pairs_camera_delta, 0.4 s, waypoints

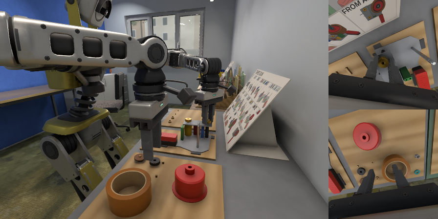R -26 90 385, 2 95 30, -29 29 -91, 44. L 175 42 665, 2 95 30, -81 19 -55, 25. Base. Camera 323, -2 -95 -30

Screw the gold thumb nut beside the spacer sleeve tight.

R: position x=+0 y=+0 z=+1 | L: position x=+0 y=-1 z=+0 rotation rx=+0.1 ry=+2.7 rz=+0.9 grip=+15 | base forward=+0 left=+0 turn_left=+0.0
